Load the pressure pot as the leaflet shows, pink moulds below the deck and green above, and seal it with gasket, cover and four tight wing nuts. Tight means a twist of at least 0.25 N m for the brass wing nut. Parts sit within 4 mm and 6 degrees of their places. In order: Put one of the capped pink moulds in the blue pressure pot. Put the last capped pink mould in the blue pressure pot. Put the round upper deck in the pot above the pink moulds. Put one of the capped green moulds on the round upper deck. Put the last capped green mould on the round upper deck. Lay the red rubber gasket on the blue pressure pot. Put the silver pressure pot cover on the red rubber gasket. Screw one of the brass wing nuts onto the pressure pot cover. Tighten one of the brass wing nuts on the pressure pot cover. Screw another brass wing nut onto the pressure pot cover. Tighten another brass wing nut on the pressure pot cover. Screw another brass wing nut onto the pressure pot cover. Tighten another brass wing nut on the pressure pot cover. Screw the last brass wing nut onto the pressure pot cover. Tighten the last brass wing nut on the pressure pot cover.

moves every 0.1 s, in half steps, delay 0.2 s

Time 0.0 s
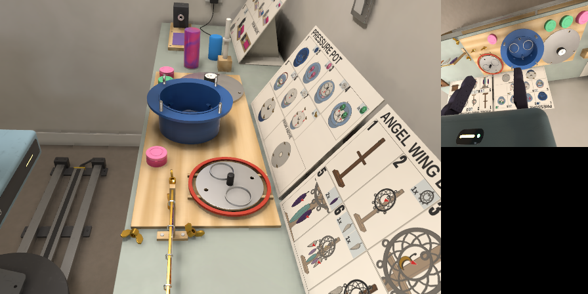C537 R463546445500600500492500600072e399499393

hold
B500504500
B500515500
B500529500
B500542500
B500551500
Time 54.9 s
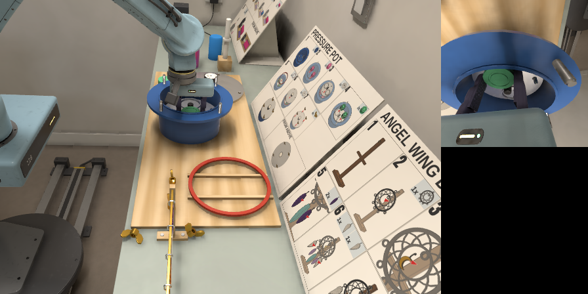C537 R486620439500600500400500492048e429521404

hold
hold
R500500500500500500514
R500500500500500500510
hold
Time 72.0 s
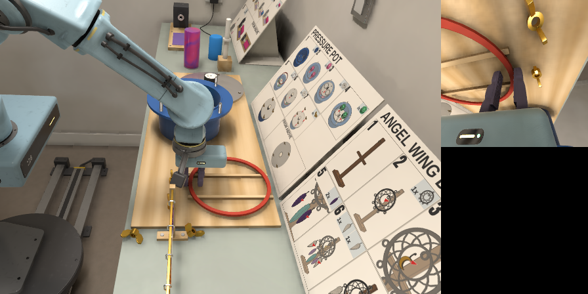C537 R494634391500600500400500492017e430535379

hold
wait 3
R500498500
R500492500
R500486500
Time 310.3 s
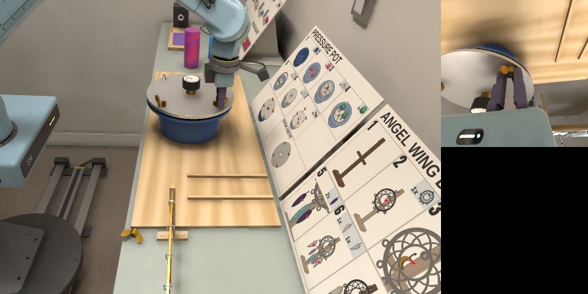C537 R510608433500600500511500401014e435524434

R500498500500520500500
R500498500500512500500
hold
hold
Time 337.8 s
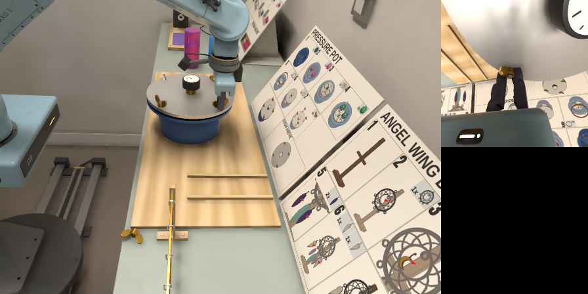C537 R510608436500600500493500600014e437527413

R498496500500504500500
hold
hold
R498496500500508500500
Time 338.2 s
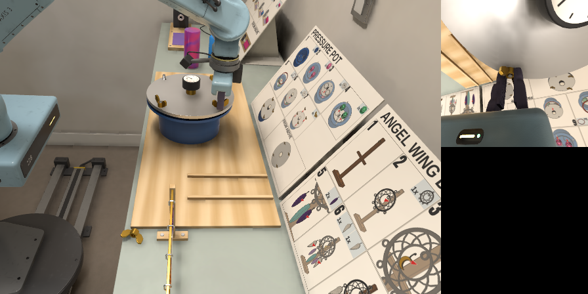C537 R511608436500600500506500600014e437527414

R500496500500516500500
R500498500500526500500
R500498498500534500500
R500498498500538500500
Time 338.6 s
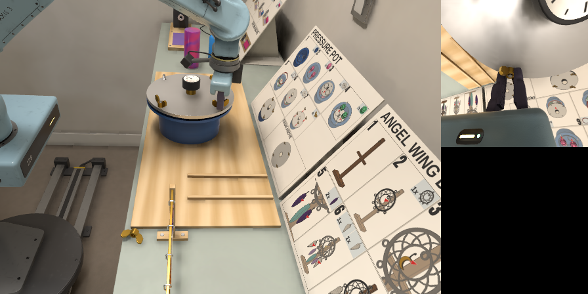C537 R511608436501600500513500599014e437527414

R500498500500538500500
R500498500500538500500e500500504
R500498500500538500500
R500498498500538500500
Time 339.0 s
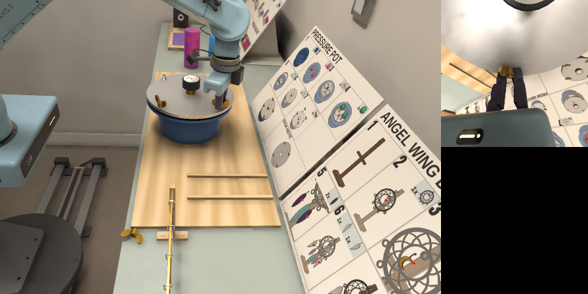C537 R511608436501600500538499592014e437527416

R500498498500538500500
R500498498500538500500
R500498498500538500500
R500498498500538500500
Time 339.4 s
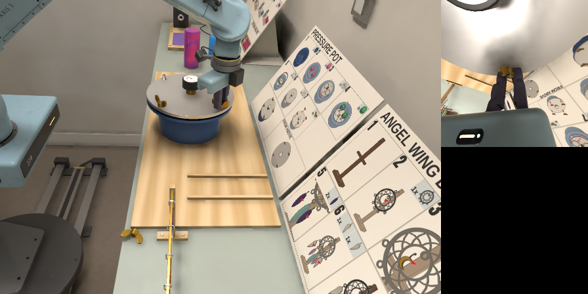C537 R511608435501600500563499578013e437527418

R500498498500538500500
R500498498500538500500
R500498498500538500500
R500498498500538500500
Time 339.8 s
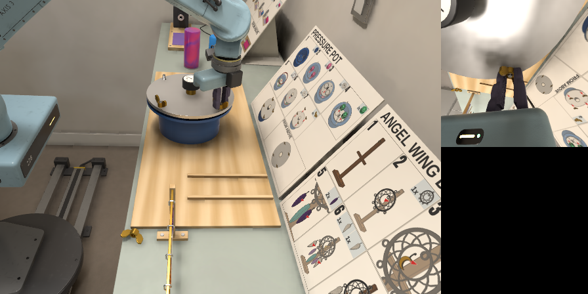C537 R512608435501600500582499557014e437526420

R500498498502536500500
R498498498502538500500
R498498498500538500500e500498502
R500498498500538500500
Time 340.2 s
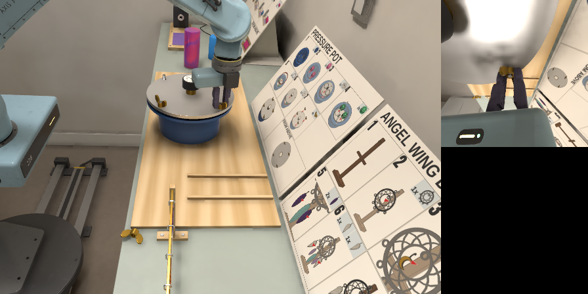C537 R512608435501600500594499535014e437526422

R500498498500538500500
R500498498500536500500
R500498498500536500500
R500498498500538500500
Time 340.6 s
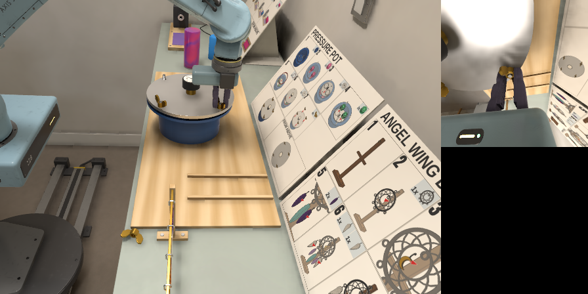C537 R512608434501600500600499506014e437526423

R500496498500538500500
R500496498500536500500
R500498498500536500500
R500498498500538500500
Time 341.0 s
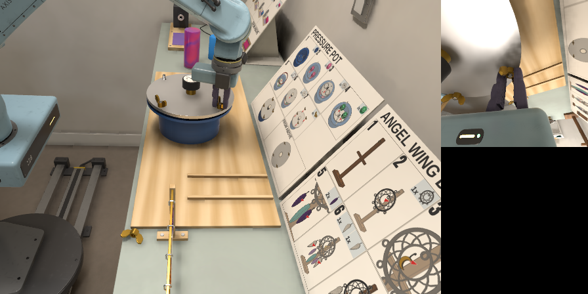C537 R512608434501600500597499475014e437525426

R500498498500538500500
R500498498500538500500
R500498498500538500500
R500498500500538500500
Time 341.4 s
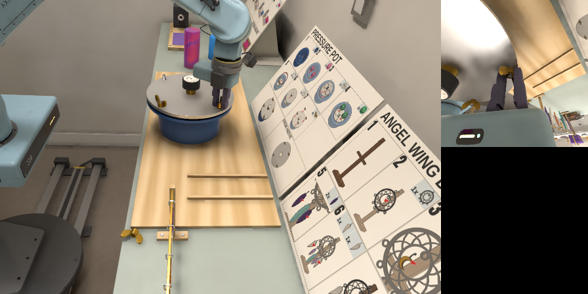C537 R511608433500600500586499449014e436525428

R500498500500536500500
R500498500500536500500
R498498500500538500500e498498502
R498498500500538500500
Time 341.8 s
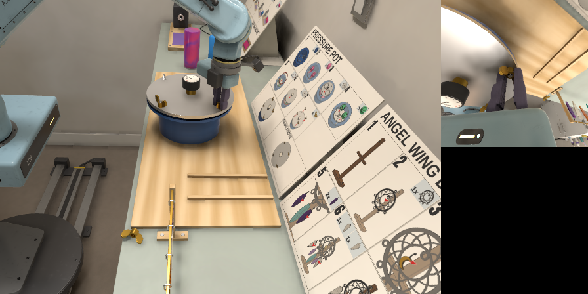C537 R511608433500600499570499429014e436525430

R498498500502536500500
R498498500502538500500
R498498500500538500500
R498498500500538500500
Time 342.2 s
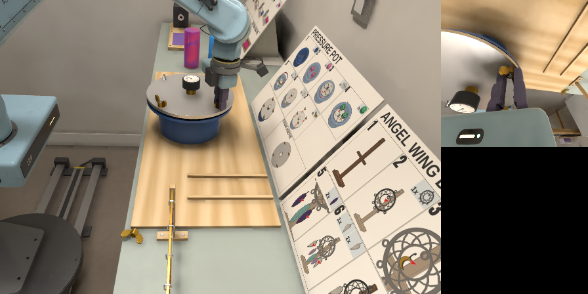C537 R511608433500600499548499412014e436525432

R498498500500538500500
R498496500500538500500
R498496500500536500500
R500496500500530500500
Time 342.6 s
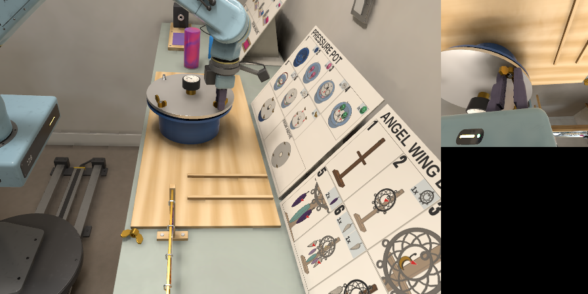C537 R510608433500600500517500401014e436525434

R500498500500520500500
R500498500500510498500
hold
hold
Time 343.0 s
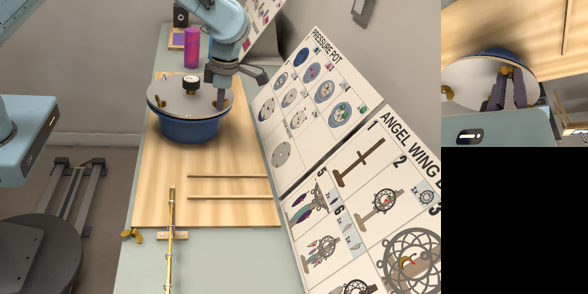C537 R510608433499600500497500400014e435525436

R500498498500500500516
hold
hold
R500500500
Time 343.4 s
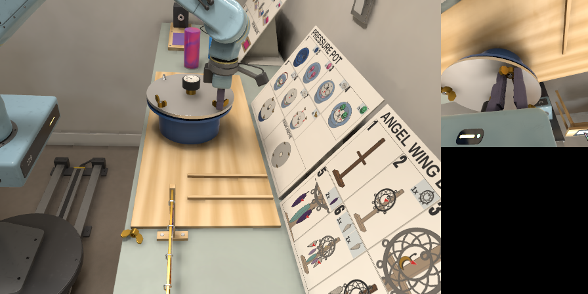C537 R510608433500600500494500400014e435524436

hold
hold
R498496500
R498492498
R500482496
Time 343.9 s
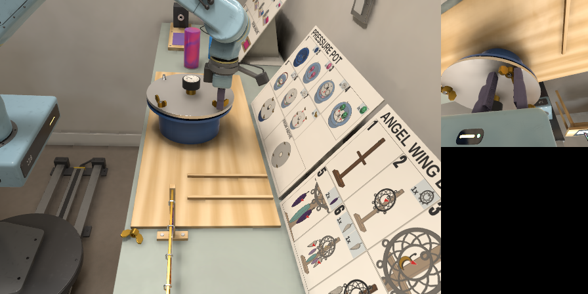C537 R510608432500600500494500400030e435524436

R500476496
R500474498
R500480500500494500500
R500490500500458500500
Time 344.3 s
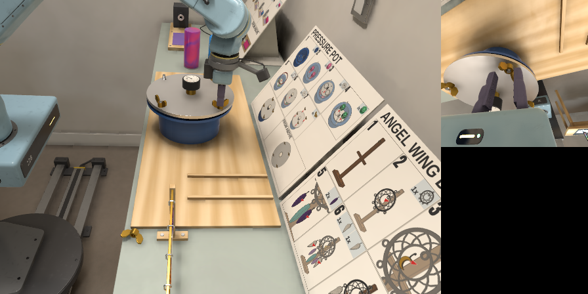C537 R510605432500600500494500400030e434523436

R500496500500420500500
R500500498500404500500
R502500500500400500500e502500466
R500500500500400500500
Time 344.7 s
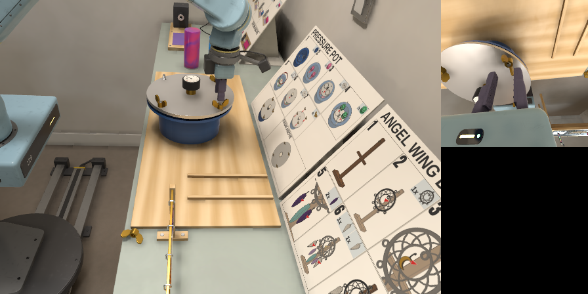C537 R510602432500600500524500403030e433522434

R500500500500400500500
R500500500498400500500
R500500500498400500500
R500500500500402500500
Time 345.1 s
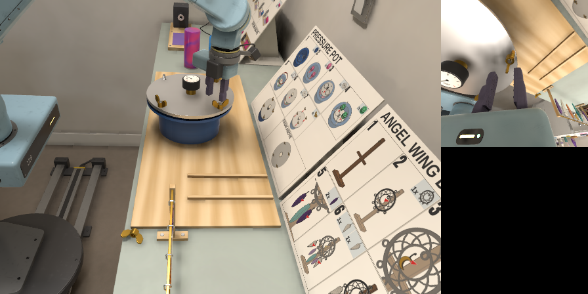C537 R510602431501600500584500446030e433522427

R500500500500400502500e504506468
R500500500500400502500
R500500500500398500500
R500500502500400500500
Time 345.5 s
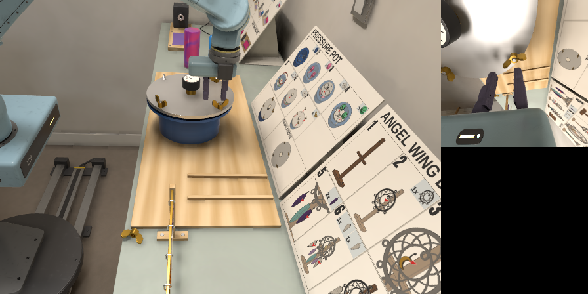C537 R510602431501600500598499518030e434522422

R500500500500402500500
R500500498500402500500
R500500500500400500500
R500500500500398500500e503510472
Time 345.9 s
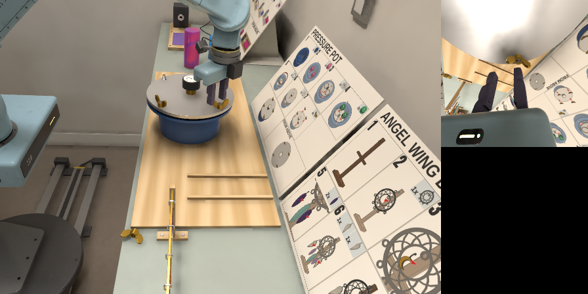C537 R510602431500600500559500581030e434524416

R500500500500400500500
R500500500500400498500
R500500504500408498500
R500502504500444500500
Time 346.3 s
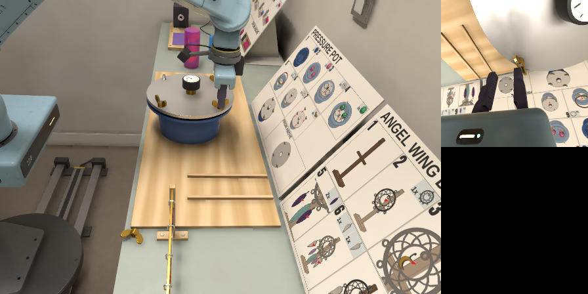C537 R510602431500600500487500599030e435526411

R499504508500480500500
R496504514
R494504517
R496510518
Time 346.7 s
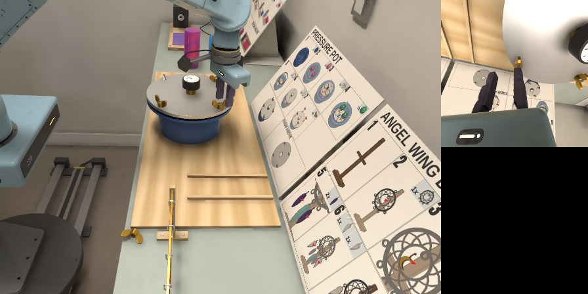C537 R510602432500600501445500584030e435526409

R497516512
R499522506
R502526500
R502520498
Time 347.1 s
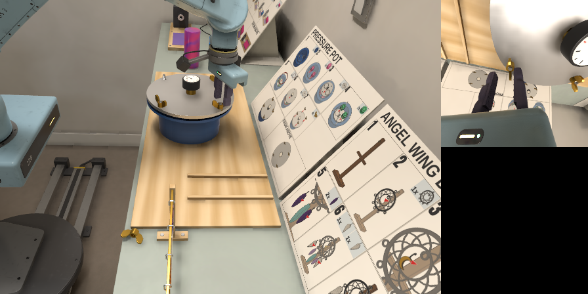C537 R509604436500600501446500584030e436526410

R500510498
R500502498
hold
hold
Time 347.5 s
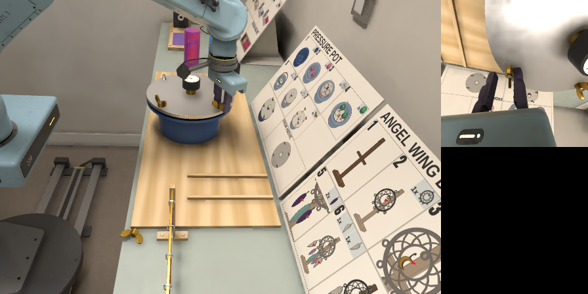C537 R509608436500600501446500584030e437528410

R500500500500500500470
hold
hold
hold
hold
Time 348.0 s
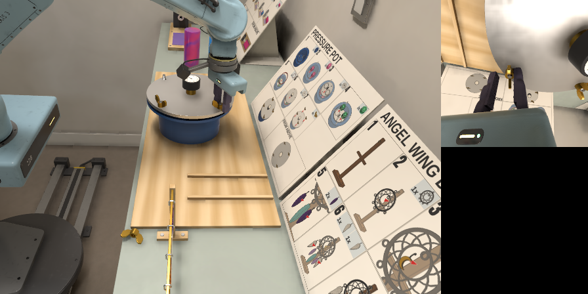C537 R509608436500600501446500584023e437528410

hold
hold
R500500500
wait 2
R500500500500508500500
R502500500500516500500
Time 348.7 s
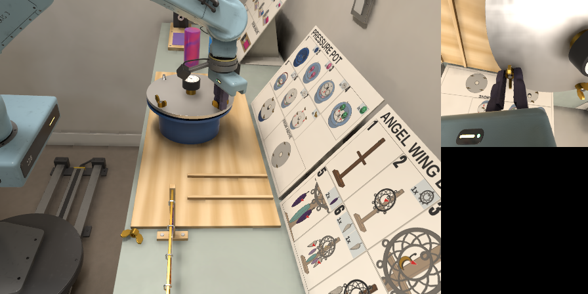C537 R509608436500600501446500584014e437528410

R502500500500526500500e502502500
R502500500500534500500
R502500500500536500500
R502500500500536500500
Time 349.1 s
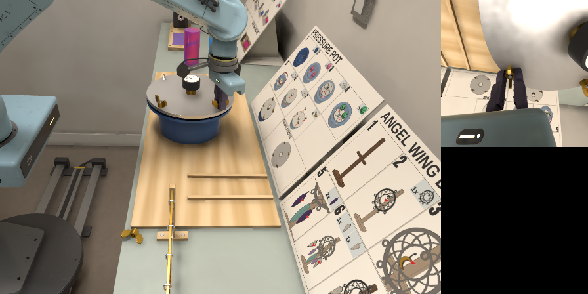C537 R509608436500600501456500590014e437528410

R502500500500538500500
R502500500500538500500
R502500500500538500500
R502500500500536500500
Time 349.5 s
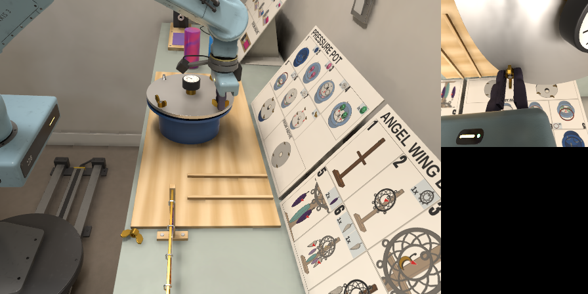C537 R510608436500600501482500598014e437528412

R502500500500536500500
R502500498500538500500
R502500498500536500500
R502500498500536500500
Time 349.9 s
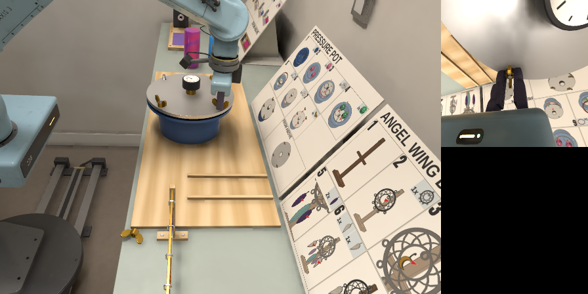C537 R510608436501600500510500599014e437527415

R502500498500536500500
R502500498500536500500e502500502
R502498498500536500500
R502498498500536500500
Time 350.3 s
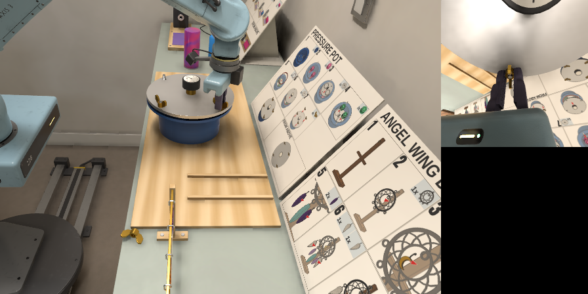C537 R511608436501600500537500593014e437527417

R502498498500536500500
R502498498500538500500
R500498496500538500500
R500498496500536500500
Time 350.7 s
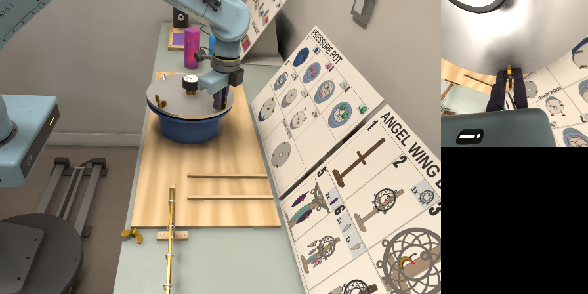C537 R511608436501600500561500579014e437527418

R500498496500536500500
R500498496500536500500
R500498496500538500500
R500498498500538500500
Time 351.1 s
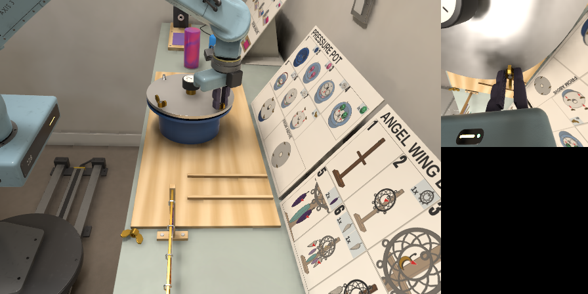C537 R512608435501600500580499559014e437526420

R500498498500536500500
R500498498500536500500
R500498498500536500500
R500498498500536500500
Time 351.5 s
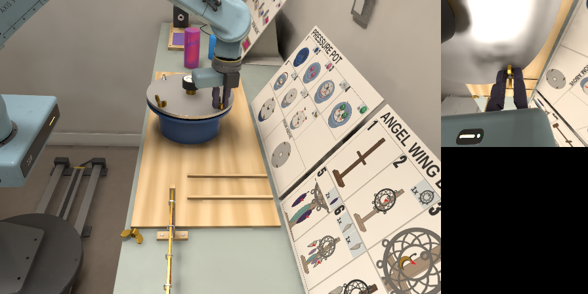C537 R512608435501600500594499535014e437526422

R500498498500528500500e500500500
R498498498500520500500
R498498498500512500500
hold
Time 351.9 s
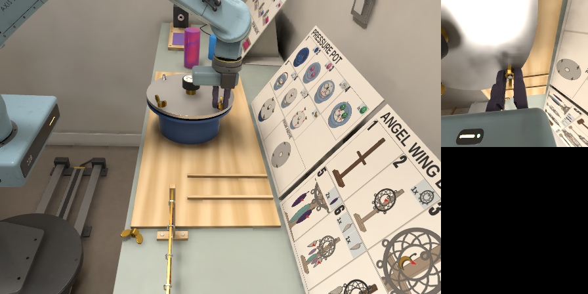C537 R512608434501600500600499510014e437526424

hold
R498498498500510500500
R498498498500522500500
R498498498500526500500
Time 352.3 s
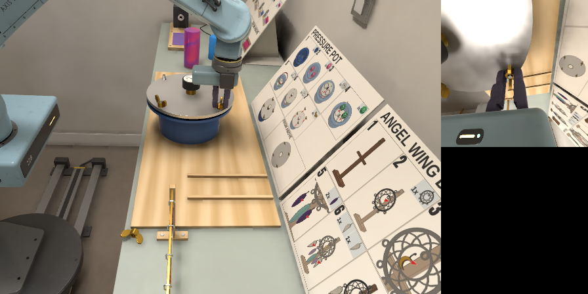C537 R512608434501600500600499504014e437526424

R498498498500526500500
R498498498500526500500
R498498498500526500500
R498498498500526500500
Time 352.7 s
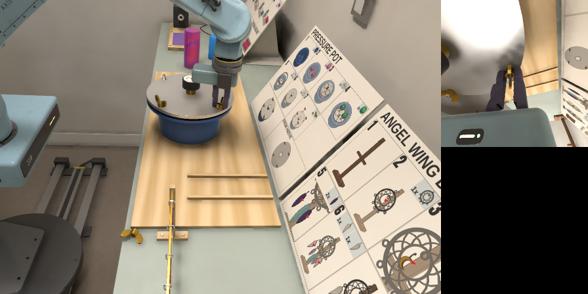C537 R512608434501600500599499489014e437526425

R498498498500526500500
R496498498500526500500
R496498498500526500500
R496498498500528502500
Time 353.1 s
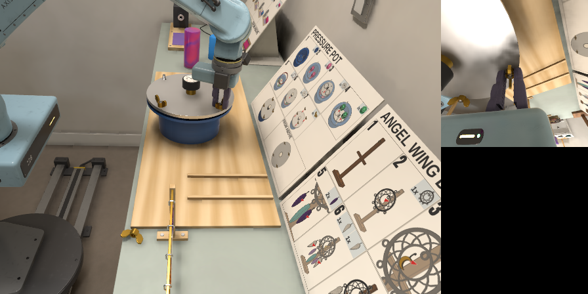C537 R512608434501600500595499468014e437525427

R498498500500528502500
R498500500500526500500
R498500500502526500500
R496500500502526500500
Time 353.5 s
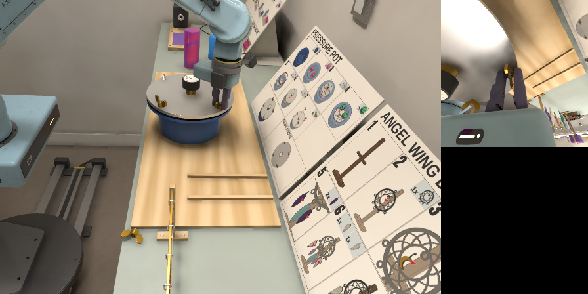C537 R512608433500600499586499449014e437525429

R496500500500526500500
R496500500500526500500
R496500500500526502500
R498500500500526502500
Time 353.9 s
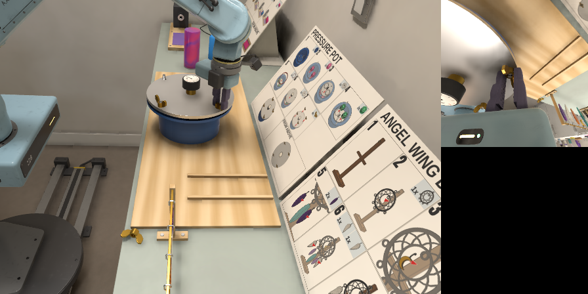C537 R511608433501600500577499436014e436525430

R498500500500526500500e500500500
R498500500500526500500
R498498500500528500500
R498498500500528500500
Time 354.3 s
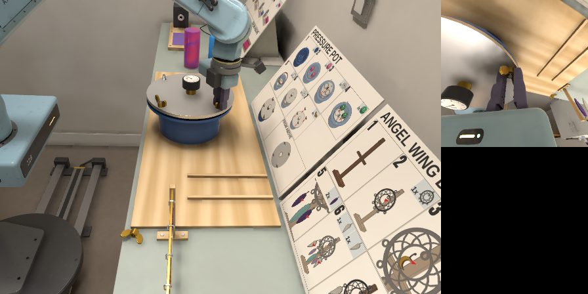C537 R511608433500600500561499420014e436525431

R498498500500526500500
R498498500500526500500
R498498500500526500500
R500498500500518500500
